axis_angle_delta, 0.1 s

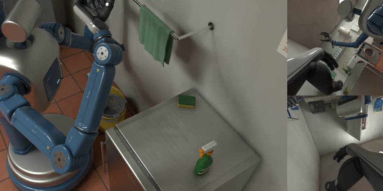R 481 -25 1578, 10 71 70, -97 21 -8, 92, tips 22 10 177, 33 123 178, 9 123 178, -14 57 94, -31 55 85. L 329 401 1109, 60 -54 -58, -11 67 -73, 52, tips 22 -30 176, 33 -103 178, 9 -103 178, -14 -57 94, -30 -56 84. Camera 845 -1045 2176, -11 65 -75, 98 22 4

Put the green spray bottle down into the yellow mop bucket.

right position: 4.1 -3.2 -1.7; rotation: 0.13 0.99 -0.03 9.8; gripper: 9.2; thumb: 0.0 0.0 0.0; index: 0.0 0.0 0.0; middle: 0.0 0.0 0.0; ring: 0.0 0.0 0.0; little: 0.0 0.0 0.0
left position: 2.4 -0.3 -1.3; rotation: 0.06 0.93 0.36 5.3; gripper: 5.2; thumb: 0.0 -0.1 0.0; middle: 0.0 0.0 0.0; ring: -0.1 0.0 0.0; little: 0.0 0.0 0.0
